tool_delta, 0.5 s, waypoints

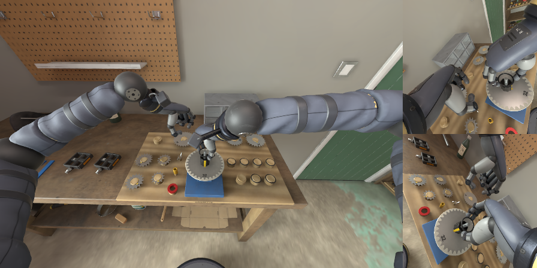R 12 347 308, -1 100 2, -54 -2 84, 38, tips 15 19 125, 24 72 126, 6 72 126, -10 41 63, -22 40 56. L -60 318 376, 17 98 -11, -66 3 -75, 16, tips 17 -25 106, 17 -69 107, 6 -43 74, -10 -40 66, -22 -39 60. Base. Camera 543, 0 66 75, 100 0 0

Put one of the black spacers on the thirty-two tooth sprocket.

R500500516500500500485t500503500i500499500m500498499r500500500l500500501 L500500500t500500500i500500500m500500500r500500500l500501500 B500500500
